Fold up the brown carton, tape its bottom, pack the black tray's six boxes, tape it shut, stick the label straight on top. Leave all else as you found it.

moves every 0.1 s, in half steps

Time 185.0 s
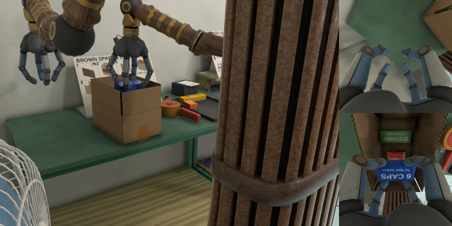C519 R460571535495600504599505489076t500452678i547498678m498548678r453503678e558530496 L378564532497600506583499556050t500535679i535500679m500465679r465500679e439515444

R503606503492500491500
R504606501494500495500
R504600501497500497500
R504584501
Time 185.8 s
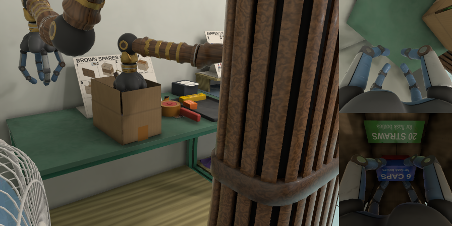C519 R461602536500600500599500488076t500452678i547498678m498548678r453503678e558530497 L378564532497600506583499556050t500535679i535500679m500465679r465500679e439515444

R503500500
hold
R503498500
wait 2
R504498501
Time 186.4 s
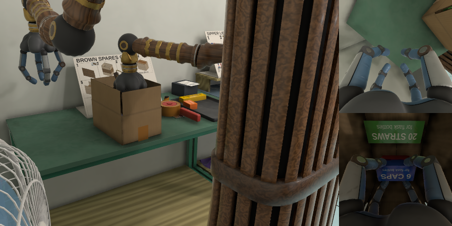C519 R461602535500600500599500488076t500452678i547498678m498548678r453503678e558530497 L378564532497600506583499556050t500535679i535500679m500465679r465500679e439515444

hold
R504498501
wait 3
Rt500503499i496504499m504496499r504496499
Rt500500499i499500500m500499500r501500500
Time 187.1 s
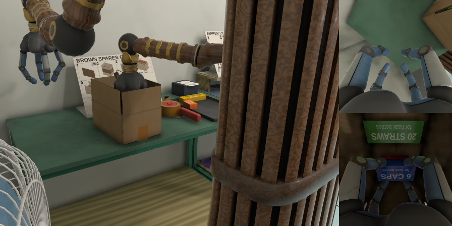C519 R461602536500600500599500488076t500452678i547498678m498548678r453503678e558530497 L378564532497600506583499556050t500535679i535500679m500465679r465500679e439515444

Rt500499500i501500500m500501500r499500500
Rt500498500i502501500m501502500r498499500
Rt500498500i503501500m501503500r498499500
Rt500497500i503501500m501503500r497499500
Rt500491500i511502500m502510500r490497500
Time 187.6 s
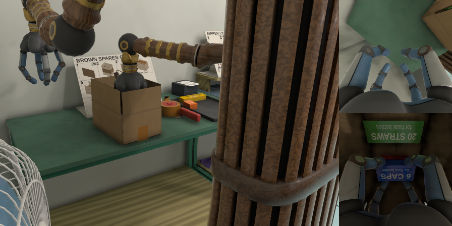C519 R461602536500600500599500488081t500449678i549497678m497550678r450504678e558530497 L378564532497600506583499556050t500535679i535500679m500465679r465500679e439515444

Rt500491500i511502500r489496500
Rt500493501i508502501r492497501
Rm501503501r497499501
R503492500i501501500
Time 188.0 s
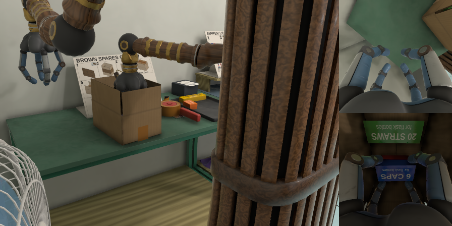C519 R461602536500600500599500488100t500440679i560500679m499559678r439500679e558530497 L378564532497600506583499556050t500535679i535500679m500465679r465500679e439515444

R503480500r501500500
R503454500
R503422500
R503398500502500504500
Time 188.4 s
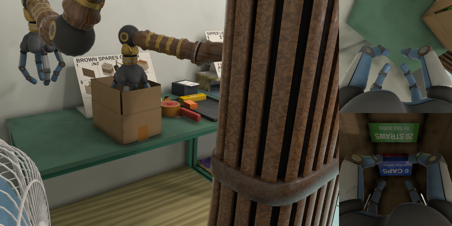C519 R461592536499600501599501488100t500440679i560500679m499560679r440500679e558530496 L378564532497600506583499556050t500535679i535500679m500465679r465500679e439515444

R504384498505500507500
R507384503507496508500
R513394516508488509500
R528418538508470506500
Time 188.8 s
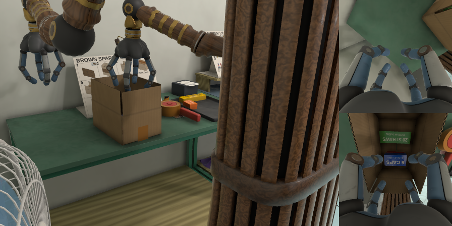C519 R462567537492600506599509493100t500440679i560500679m499560679r440500679e560530496 L378564532497600506583499556050t500535679i535500679m500465679r465500679e439515444

R547450566507450501500
R555476585507438495500
R558492591506434492500
R558498591506434492500
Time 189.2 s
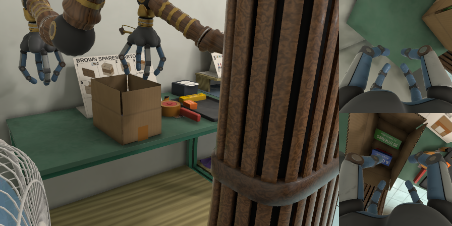C519 R473560555490599507593506537100t500440679i560500679m499560679r440500679e562530500 L378564532497600506583499556050t500535679i535500679m500465679r465500679e438515444

R558504591508434491500
R560506592508434491500
R559514589506432492500
R558522588505430494500
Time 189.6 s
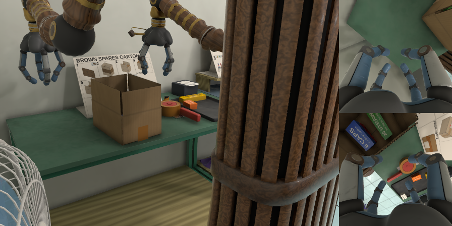C519 R485562575493600507562499579100t500440679i560500679m500560679r440500679e563530505 L378564532497600506583499556050t500535679i535500679m500465679r465500679e439515444

R556528589505432494500
R556534589506432492500
R556536586506430492500
R555536585505430491500
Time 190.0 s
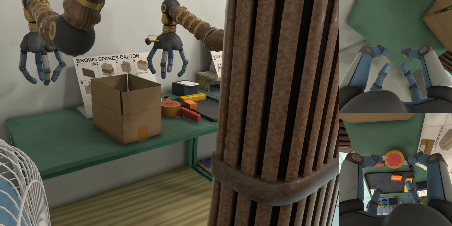C519 R498570595495600506512495599100t500440679i560500679m499560679r440500679e563529512 L378564532497600506583499556050t500535679i535500679m500465679r465500679e439515444

R555538585506430492500
R558540588506430492500
R560540592506430492500
R560544595505430494500
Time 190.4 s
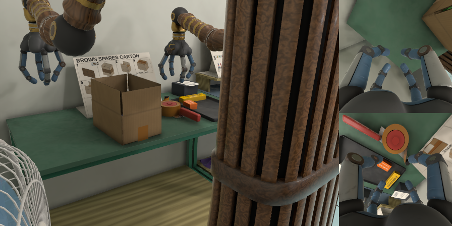C519 R510579615497600507458493590100t500440679i560500679m500560679r440500679e563526521 L378564532497600506583499556050t500535679i535500679m500465679r465500679e439515444

R561546596504432495500
R561546596504434495500
R560546597505434494500
R558544593505438494500
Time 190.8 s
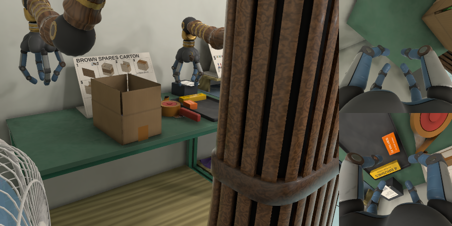C519 R522589635498600506422494562100t500440679i560500679m499560679r440500679e564520536 L378564532497600506583499556050t500535679i535500679m500465679r465500679e439515443

R555540585505442497500
R542530565504456498500
R527518543504472498500
R511506519504486498500
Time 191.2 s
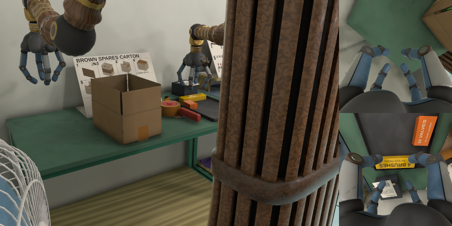C519 R533598653498600506403496525100t500440679i560500679m499560679r440500679e566513549 L378564533497600506583499556050t500535679i535500679m500465679r465500679e439515443

R503500503503496500500
hold
hold
hold
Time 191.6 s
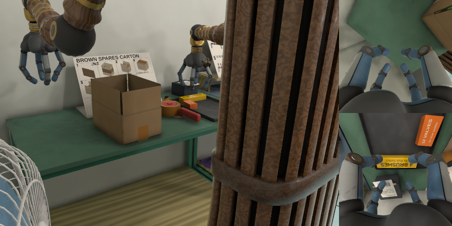C519 R534598654498600507403496523100t500440679i560500679m499560679r440500679e566513549 L378564532497600506583499556050t500535679i535500679m500465679r465500679e439515443

hold
R497496497
R495496496
hold
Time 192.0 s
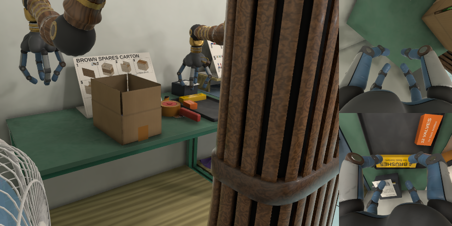C519 R533598654498600507403496523100t500440679i560500679m499560679r440500679e566513549 L378564533497600506583499556050t500535679i535500679m500465679r465500679e439515443

hold
hold
R501508498t500505500i496500500m501495500r504500500
R501518498i495500500r505500500
R501532498t500501500i499500500m500498500r501500500
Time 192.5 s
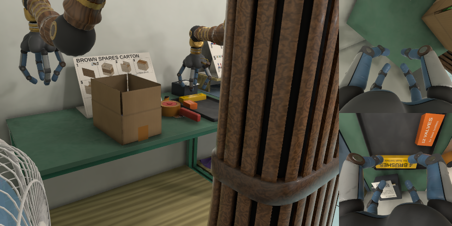C519 R533600654498600507403496523094t500443679i558500679m500557679r443500679e566512550 L378564533497600506583499556050t500535679i535500679m500465679r465500679e439515443

R500546497t500504499i494500499m500493499r506500499
R500548497t500501500i498500500m500499500r501500500
R500542497500498500500
R498538496m500502500r495505502
